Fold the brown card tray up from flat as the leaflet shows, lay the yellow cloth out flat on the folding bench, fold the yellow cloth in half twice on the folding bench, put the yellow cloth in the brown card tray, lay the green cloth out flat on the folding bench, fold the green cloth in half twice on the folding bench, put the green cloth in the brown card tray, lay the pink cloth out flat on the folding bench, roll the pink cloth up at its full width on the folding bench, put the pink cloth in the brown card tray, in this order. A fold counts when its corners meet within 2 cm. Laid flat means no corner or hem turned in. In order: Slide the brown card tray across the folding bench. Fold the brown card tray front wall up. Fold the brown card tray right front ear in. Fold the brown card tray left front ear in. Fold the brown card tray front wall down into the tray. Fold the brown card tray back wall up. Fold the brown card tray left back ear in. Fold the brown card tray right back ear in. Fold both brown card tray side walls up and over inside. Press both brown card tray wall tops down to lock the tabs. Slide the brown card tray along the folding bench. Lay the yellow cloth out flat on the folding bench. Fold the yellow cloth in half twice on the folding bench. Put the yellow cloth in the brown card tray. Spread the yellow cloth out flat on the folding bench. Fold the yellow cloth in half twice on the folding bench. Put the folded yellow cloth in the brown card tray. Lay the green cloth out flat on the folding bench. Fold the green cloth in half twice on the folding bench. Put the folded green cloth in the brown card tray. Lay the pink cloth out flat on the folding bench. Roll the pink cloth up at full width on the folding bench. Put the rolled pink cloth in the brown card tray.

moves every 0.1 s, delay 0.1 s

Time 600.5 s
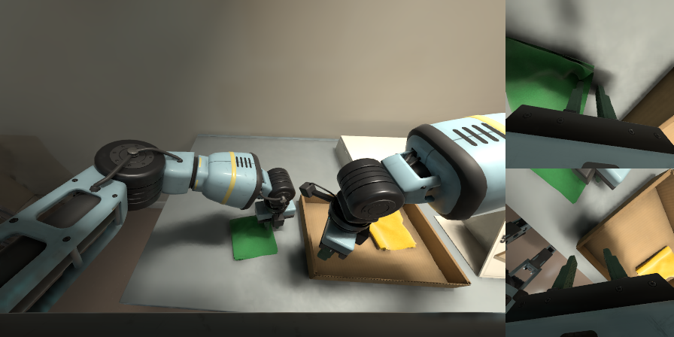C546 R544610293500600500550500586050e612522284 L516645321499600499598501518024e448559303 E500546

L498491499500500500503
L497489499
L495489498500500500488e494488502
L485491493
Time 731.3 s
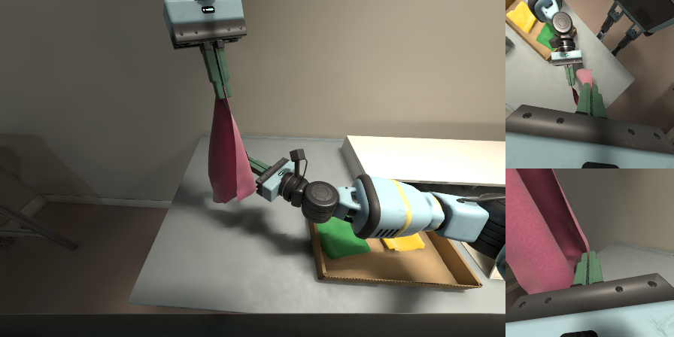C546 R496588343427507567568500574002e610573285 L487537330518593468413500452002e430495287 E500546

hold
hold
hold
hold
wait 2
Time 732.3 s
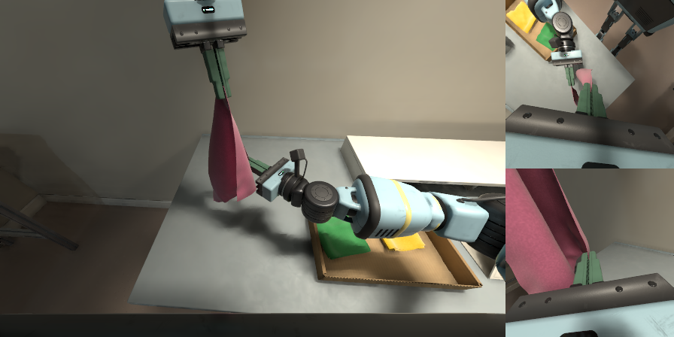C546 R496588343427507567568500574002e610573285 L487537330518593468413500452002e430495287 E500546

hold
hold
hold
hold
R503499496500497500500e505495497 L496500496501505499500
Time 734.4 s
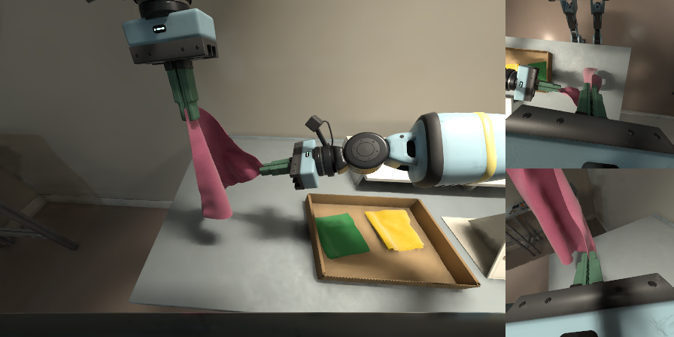C546 R506582327413544520524503597002e618531282 L474541317508595469403514520002e413495283 E500546

R504493491497491491500e496489500 L494503493502512497500
R505498489497491490500e497495501 L493507494501512498500
R505493490499491490500e497494500 L493503493502512498500
R505497490498491490500e497494501 L493506493502512498500
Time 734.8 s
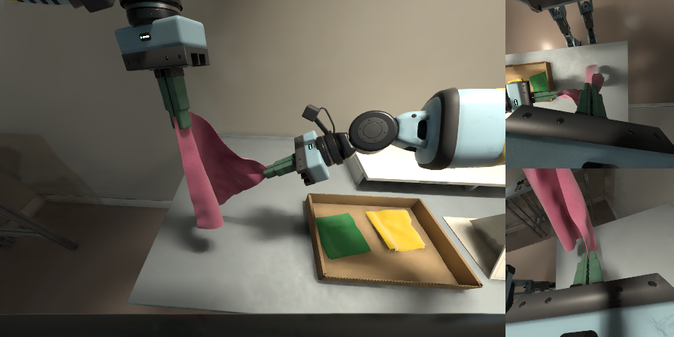C546 R508579322418557506511505599002e617526281 L471543313505595470409517538002e409496282 E500546

R505495490498491491500e494489502 L494505493502512498500
R505498490498494491500 L494508493501512498500
R504495491499498490500 L494506492502512498500
R504495490499499489500 L494506492502512497500e490500496
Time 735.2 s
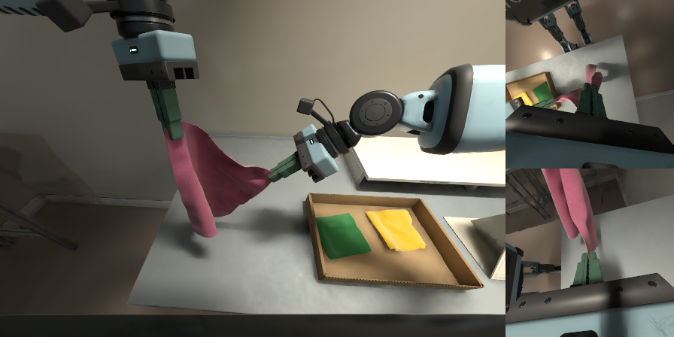C546 R510577317427569497502506600002e615521281 L468545310503596472418518554002e404498281 E500546

R504497489499499490500 L494508493502512497500
R504497490499499490500e493487499 L494508494502512498500
R504499490498499490500e494493501 L495510494501512498500
R504496491499499490500e493489499 L496508493502512498500
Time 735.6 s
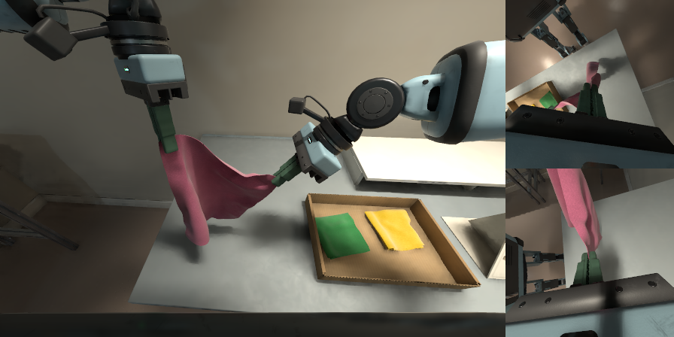C546 R512577314439579495502508600002e612514281 L466550308501597474431519569002e400500280 E500546

R504496490499499490500e491485498 L495508492502511498500
R504497489499499490500 L494509492502511498500
R504496489499499490500e491488499 L494509493502512498500
R504498489498499490500e492495502 L495511494501512498500
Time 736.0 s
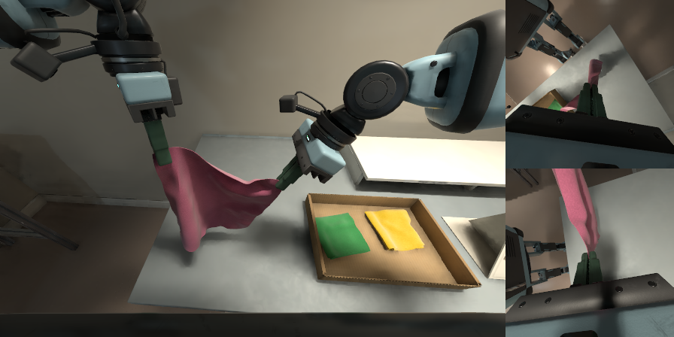C546 R514575309452587493502509600002e608507280 L463553304500597477444519581002e396502279 E500546

R503496490499499490500e491492502 L496510494501512497500
R502496490499498490500e488488501 L495510493502512497500
R502497489499498490500 L495510493502512498500
R502499488498499490500e488494502 L495513493502512498500
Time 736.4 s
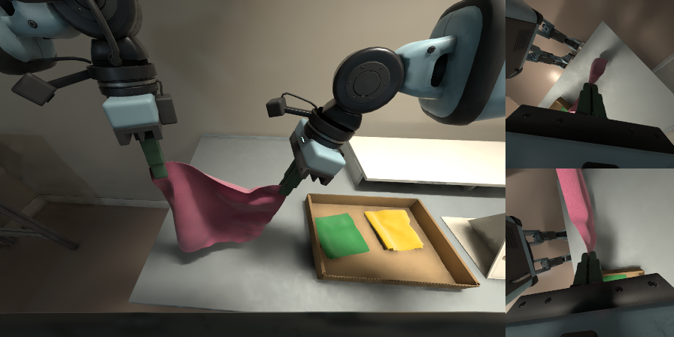C546 R515574304466594490501511599002e604504281 L461559301500598480461519590002e392505279 E500546

R502496490499499490500e489496503 L496510493502512498500
R502497489499499490500e488495504 L496512494502512498500
R501496489499498490500e486489501 L496512494502512498500
R501498489498498490500e484489501 L496513493502512498500
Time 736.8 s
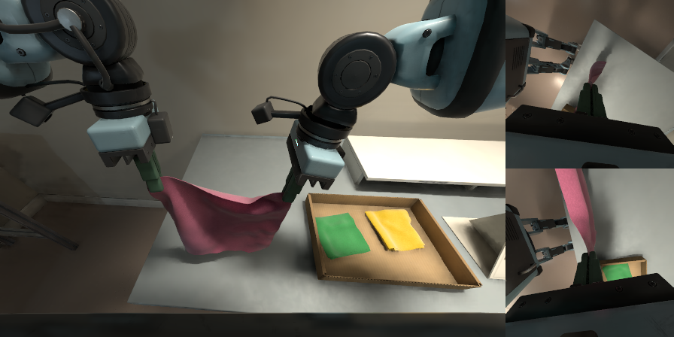C546 R516572299481598489502512599002e599501281 L459563298499599483480516597002e389509278 E500546

R502498490498499490500e486496504 L496513493501512497500
R501496490499499490500e488499505 L497512493502512497500
R501498490499499491500e487498504 L498512493502511498500
R501498494499499494500 L499507496
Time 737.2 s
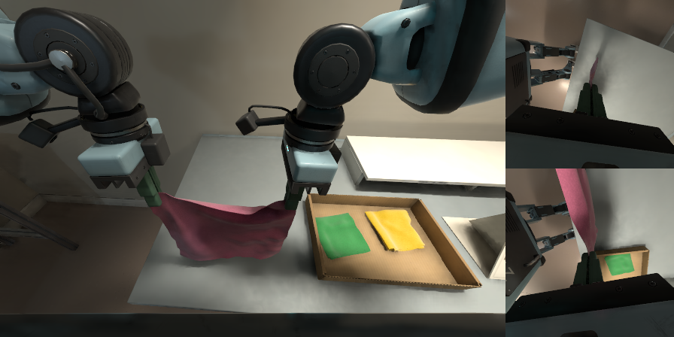C546 R517570294496599486502514599002e592497283 L458569295500599486498514599002e385512277 E500546

L500501499500502500500
hold
R500501500
L500500500
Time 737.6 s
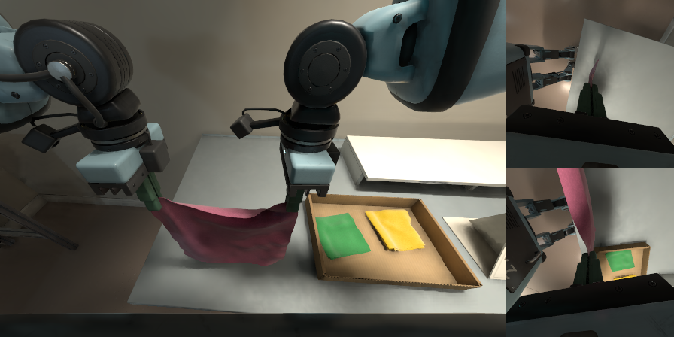C546 R517570293500599486502514599002e590497283 L458570294500599486502514599002e384513277 E500546

hold
hold
R499500499
hold
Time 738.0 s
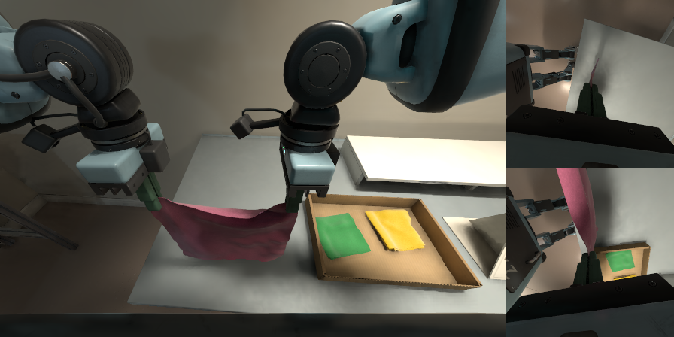C546 R517570293500599486502514599002e590497283 L458570294500599486502514599002e385513277 E500546

hold
hold
hold
hold
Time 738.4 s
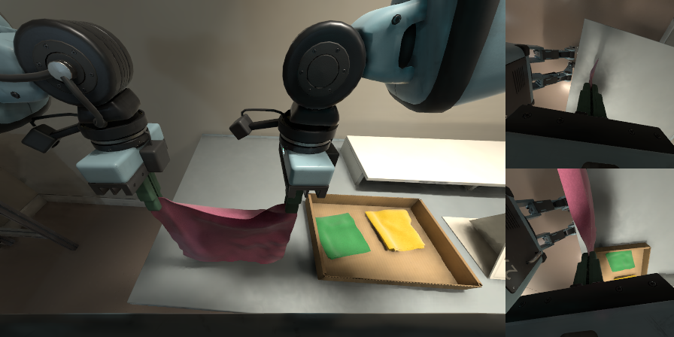C546 R517570293500599486502514599002e590497283 L458570294500599486502514599002e385513277 E500546

hold
hold
R501501499 L500502499
R501503498 L499504499
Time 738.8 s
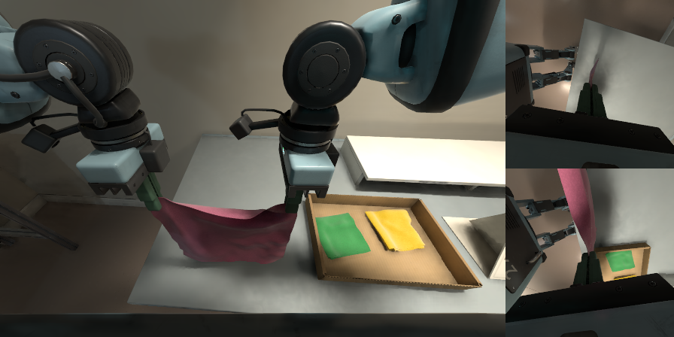C546 R517570293500599486502514599002e590497283 L458570294500599486502514599002e385513277 E500546

R501504498 L499505499499500500500
R501504498499500500500 L499504498
R501504498 L499504498499500500500
R501505498499500500500 L498504498
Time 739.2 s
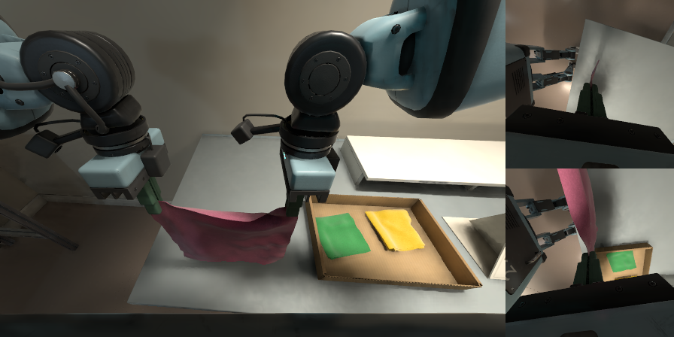C546 R517572292500599485502515599002e590497283 L457572293500599485502515599002e384514277 E500546

R502505498 L498504498
R502504498499500500500 L499504498499500500500
R501504498 L500505498
R501505498499500500500 L500505498
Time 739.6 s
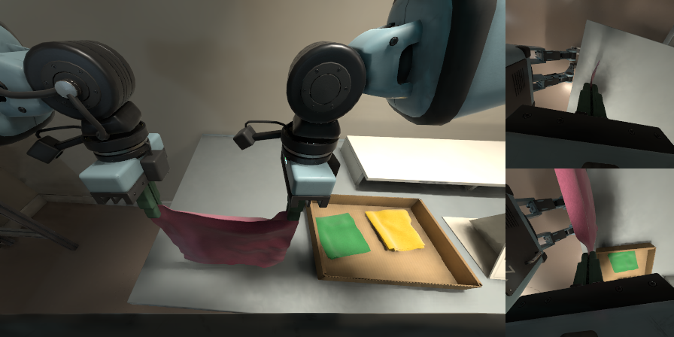C546 R518574291500599484502516599002e591498284 L457574293500599484501516599002e383515277 E500546

R501504498 L499504498499500500500
R501504498 L499503499
L500502499
hold
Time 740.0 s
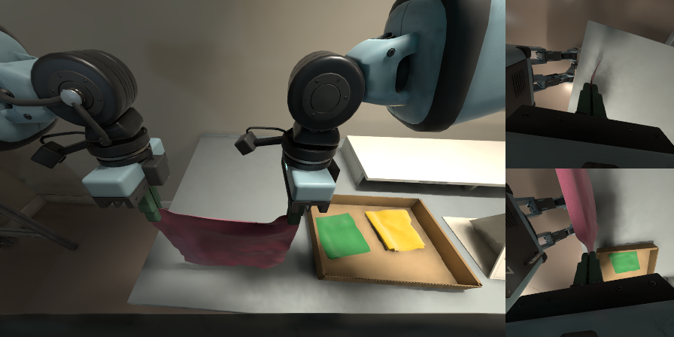C546 R518576290500599483502517599002e591499285 L456575292500599483501517599002e383516278 E500546

L500500500
hold
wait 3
R500500501
hold
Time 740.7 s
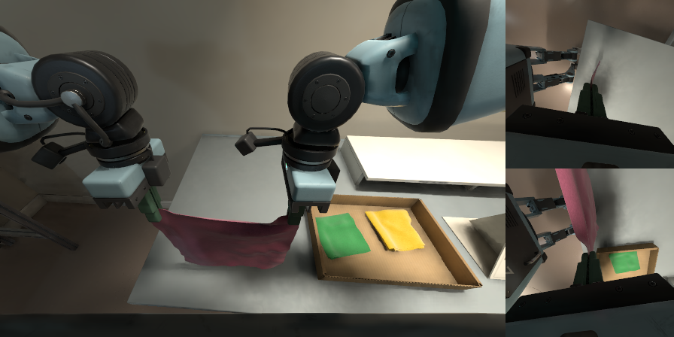C546 R518576290500599483502517599002e591499285 L456576292500599483501517599002e383517278 E500546

hold
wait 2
R500502496499500500500 L500502496
R501505493498500500500 L499505493499500500500
R500506492 L499506491498500500500
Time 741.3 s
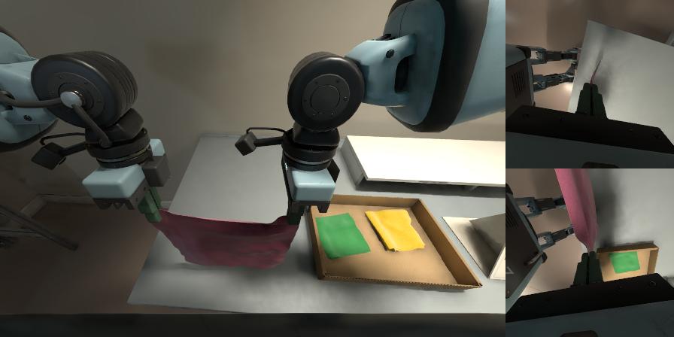C546 R518576290500598483502517598002e591499285 L457576291500599483501517599002e383517278 E500546

R500506492499500500500 L499507491e498500498
R500506491e499499500 L499507491499500500500
R500506492499500500500e499499500 L500506492499500500500
R500506492498499500500e499500501 L500506492499501500500
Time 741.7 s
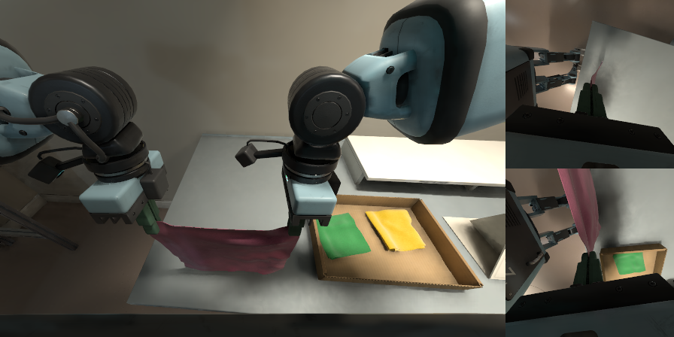C546 R518579286499598481502519598002e591500285 L456579287500598481501519598002e382517277 E500546

R500507492 L499507493498501500500
R500506499498500500500 L499506499498500500500
R501508505 L500509505498500500500
R501509508498500500500 L501510509498500500500
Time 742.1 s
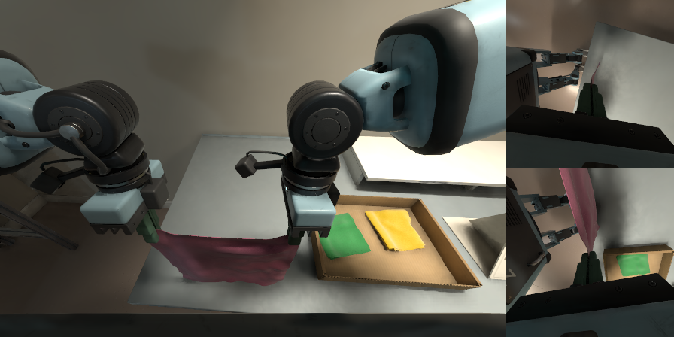C546 R518581284500598479501521598002e590501286 L456582285500598479502521598002e382518277 E500546

R501509509498500500500 L500509509498500500500
R501509509498500500500 L500508510498500500500
R501508510498500500500 L500507511498500500500
R501508511 L500507511
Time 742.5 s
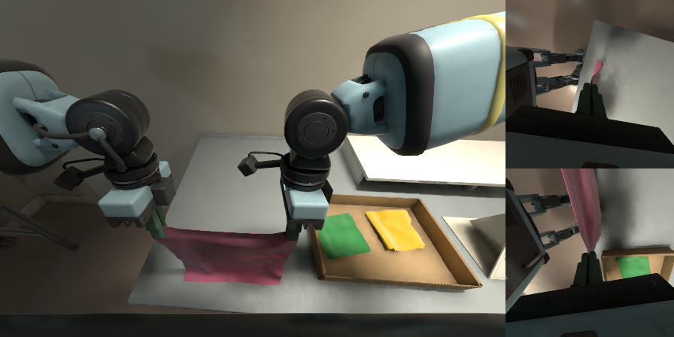C546 R519585288499597475501525597002e590505289 L456586289500597476502524597002e383521280 E500546

R500509512499500500500 L501508511499500500500
R500509511498500500500 L501508511499500500500
R501509512e496507505 L500509511498500500500
R501511514499500500500e496506505 L500511513
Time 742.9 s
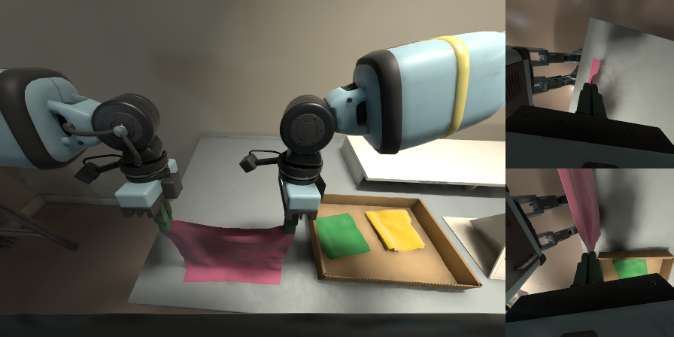C546 R519589293499596473501527596002e590509291 L456589294500596473502527596002e385524282 E500546

R501513516499500500500 L499513516499500500500
R501515517498500500500 L499514518499500500500
R501516517 L499515517498500500500
R500513517499500500500 L500513517
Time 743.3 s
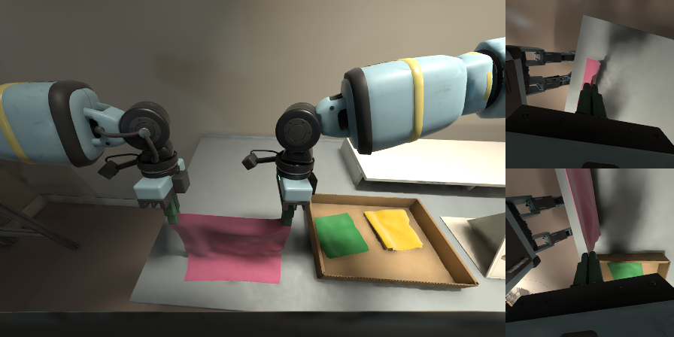C546 R519596300499596470501530595002e588515295 L456596301500596471502529596002e387528286 E500546

R500513516 L500514517499500500500
R500515517 L500515518
R501517520e492510506 L500516519
R502518520 L500517519
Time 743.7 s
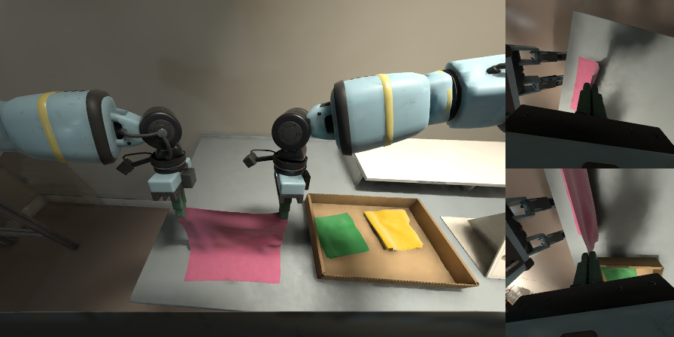C546 R519602308499595469501531595002e586521298 L456602309500595469502531595002e391532290 E500546

R501517519 L500516519e510507508
R501516519 L500515520
R501518519 L500518519
R500517520 L500518519
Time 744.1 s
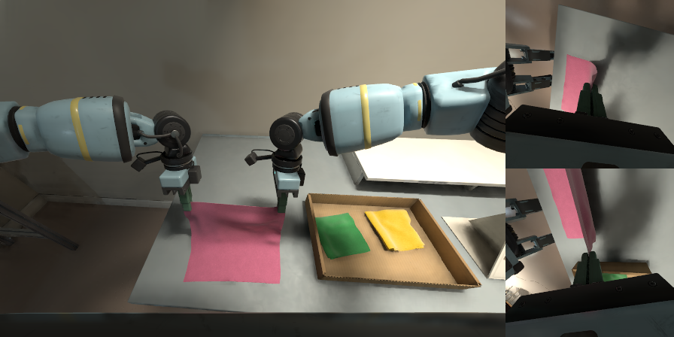C546 R519609316499595469501531595002e582525300 L457609317500595469502531595002e395535293 E500546

R499517521 L500518520
R499516520 L500517519501500500500
R500516518501500499500e488511504 L500516517502500500500
R501516517502500500500e489510503 L501516517
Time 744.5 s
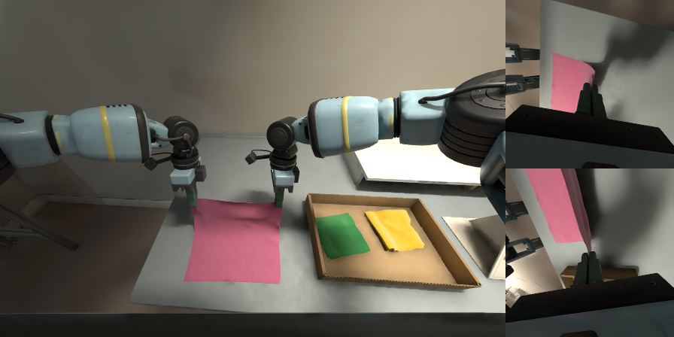C546 R519617325499595469501531595002e578533302 L457617326500595469502531595002e400540296 E500546

R500516517502500500500e491512503 L501516518502500500500
R501516517502500500500e491513503 L501516518502500500500
R501517516502500500500 L500517516502500500500
R501514518503500500500 L500513518503500500500
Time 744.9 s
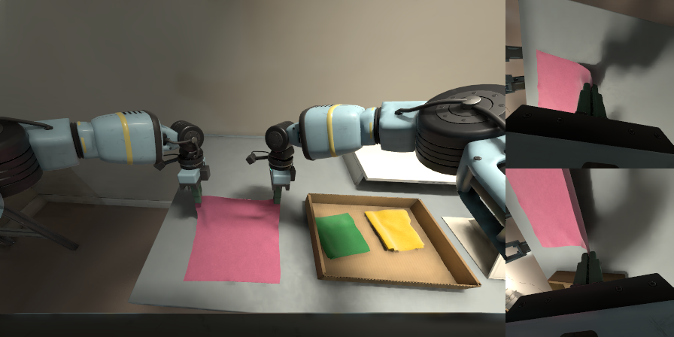C546 R519624332499596471501529596002e574539304 L457624333500596471501529596002e405545298 E500546

R501516516 L500516517
R500513515502500500500 L500514515502500500500
R500512513502500500500 L500512513
R499511511502500500500 L500511512502500500500
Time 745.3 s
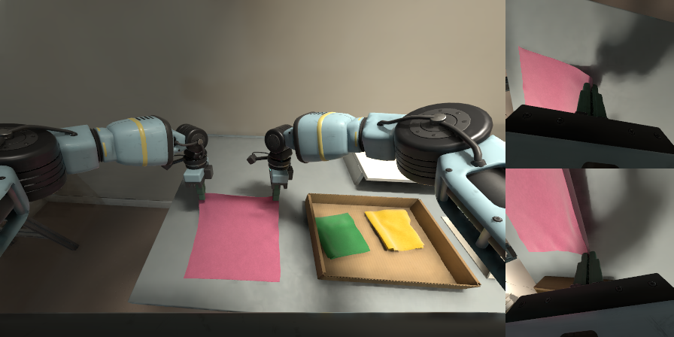C546 R520631340499597474502526597002e570545305 L457631341500597474501526597002e410550300 E500546

R500512511502500500500 L500510511502501500500
R500511511502500500500 L500510511502500500500
R499512510502500499500 L500511511502500500500
R499511511502500499500 L500511511502500500500
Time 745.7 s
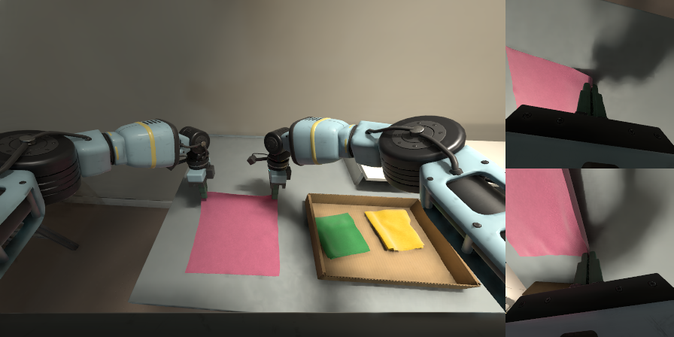C546 R519636345499597477501523597002e566550305 L457636346501597477502523597002e414553301 E500546

R500510510502500500500 L500511510502500500500
R500505506 L500507506
hold
L500500500
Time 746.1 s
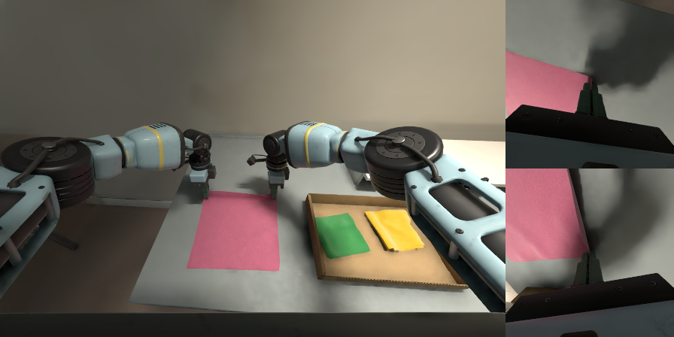C546 R519640349499598479502521598002e563554305 L457640350500598479502521598002e417557302 E500546

R500500500
hold
hold
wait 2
R500500504502500500514 L500500504502500500515
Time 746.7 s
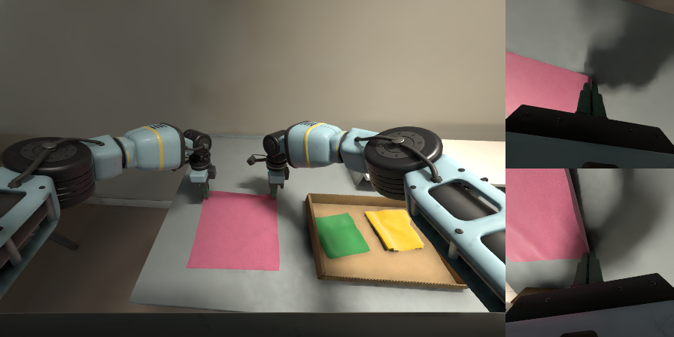C546 R519640349499598479502521598002e563554305 L457640350500598479502521598002e417557302 E500546

R500501507504500500526 L500500509504500500526
R500501509505500500500e499495501 L500500510505500500500
R500500509504500500518 L501501509505500500524
R500500509504500500500 L501501508504500500500
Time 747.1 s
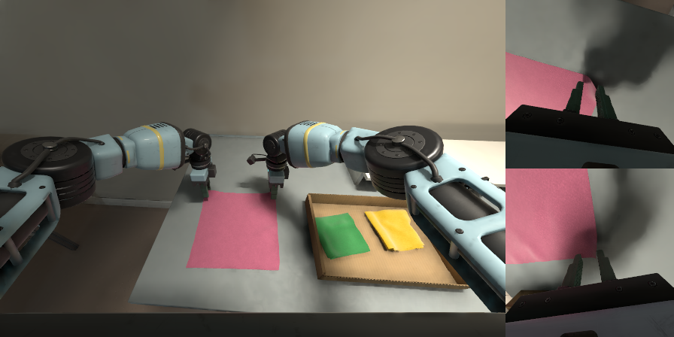C546 R519640351499599484502516599028e562553305 L457640353501599484501516599028e417556302 E500546

R500500509505500500514 L501500509504500500514
R501501509505500500500 L501501509505500500500
R501500509505500500500 L500501508505500500500
R500499509506500500500 L500499509506500500500
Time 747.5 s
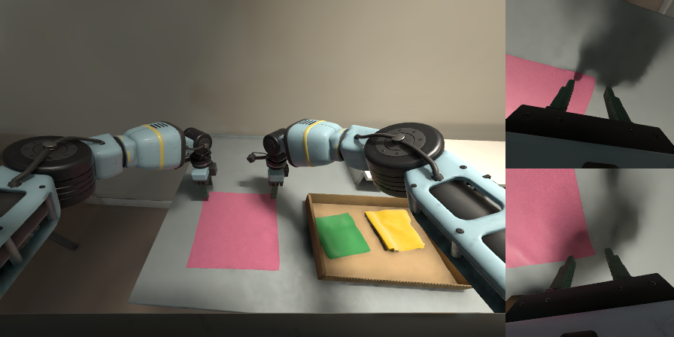C546 R519640355499600491502509600055e562552305 L457640357500600491501509600055e418556302 E500546

R500497509507500500500 L499497509508500500500
R500497509508500500500 L500497509508500500500
R500496508508500500500e507497500 L500496508507500500500e496491500
R497490504 L503490504505500500500
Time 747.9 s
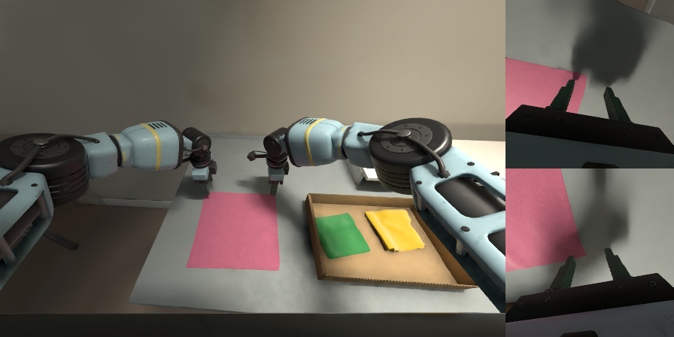C546 R519639359500600501502499600055e564550305 L457639361500600501501499600055e416554302 E500546

R494484500502500500500 L505482500
R491481498 L505480498501500500500
R492481498501500500500 L505481498
R492481498 L506481498501500500500
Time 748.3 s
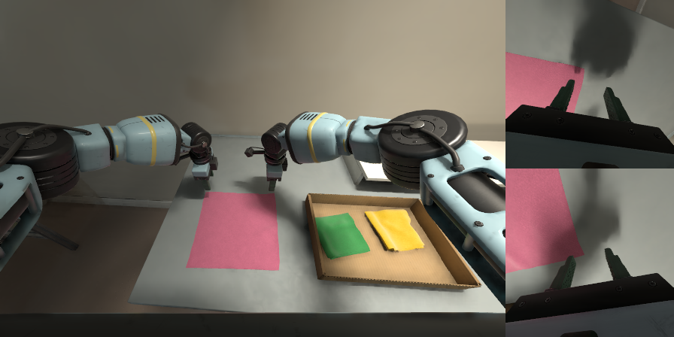C546 R517633360500600506502494600055e565547305 L459633362500600507502493600055e414549302 E500546

R492481498 L507481498
R492481498501500500500 L507481498
R492481498e497485499 L506481499501500500500
R493481498 L506482499
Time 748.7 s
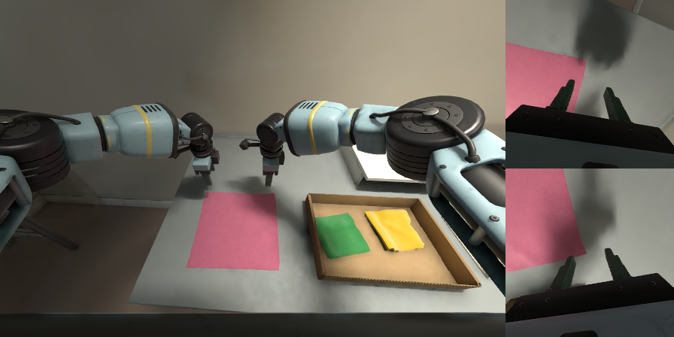C546 R514624359500600508501492600055e565541305 L462624361500600508501492600055e414544301 E500546

R492483499501500500500 L505483499
R495490500 L504490499
hold
hold
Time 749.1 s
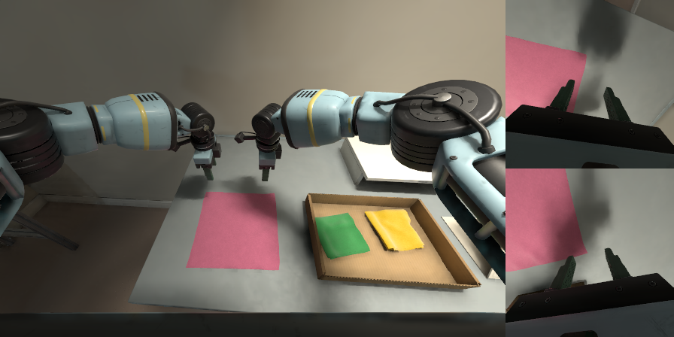C546 R511618359500600509502491600055e564536304 L464618360500600509501491600055e414540301 E500546

hold
hold
hold
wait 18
R499508497499500500503 L501508498499500500503
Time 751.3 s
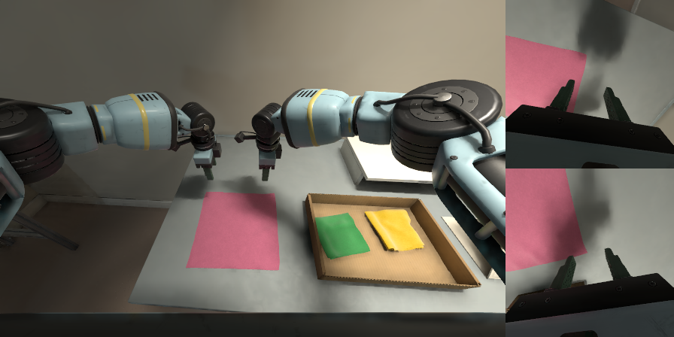C546 R511618359500600509502491600055e564537304 L464618360500600508502492600055e414540301 E500546

R499516495497500500496 L502516497498500500496
R499520495497500500500 L502519496498500500500
R498518496498500500497 L501518497498500500496
R498518495497500500500 L501518497497500500500
